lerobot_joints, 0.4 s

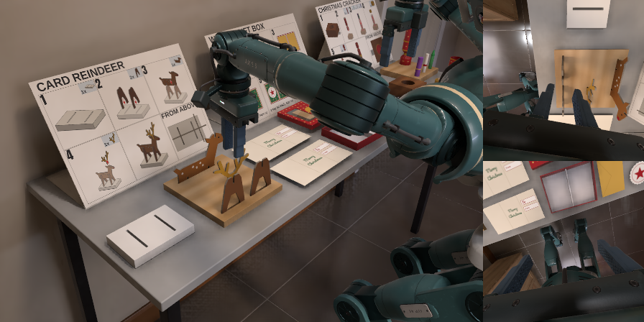R joints 114 17 -66 106 -57 111 -79, 287 -26 278, 0 0 -100, 0 -100 0, 110. L joints 7 118 -4 106 118 -87 95, 346 457 168, -1 0 -100, 99 -13 -1, 32. Torso joints 244. Base. Camera -266 964 615, 65 -56 -52, -65 -76 1
{"right_j1.pos": 114.1, "right_j2.pos": 16.8, "right_j3.pos": -65.7, "right_j4.pos": 106.2, "right_j5.pos": -56.9, "right_j6.pos": 110.8, "right_j7.pos": -79.2, "right_grip.pos": 100, "left_j1.pos": 7.3, "left_j2.pos": 118.4, "left_j3.pos": -4.1, "left_j4.pos": 105.9, "left_j5.pos": 118.3, "left_j6.pos": -86.7, "left_j7.pos": 94.5, "left_grip.pos": 29, "t1.pos": 243.9, "forward.pos": 0.0, "left.pos": 0.0, "turn_left.pos": 0.0}

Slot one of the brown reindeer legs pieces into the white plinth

{"right_j1.pos": 114.1, "right_j2.pos": 16.8, "right_j3.pos": -65.7, "right_j4.pos": 106.3, "right_j5.pos": -56.9, "right_j6.pos": 110.8, "right_j7.pos": -79.2, "right_grip.pos": 100, "left_j1.pos": 10.9, "left_j2.pos": 117.6, "left_j3.pos": -12.2, "left_j4.pos": 108.5, "left_j5.pos": 116.1, "left_j6.pos": -82.1, "left_j7.pos": 106.7, "left_grip.pos": 29, "t1.pos": 243.9, "forward.pos": -0.2, "left.pos": -0.1, "turn_left.pos": 0.0}
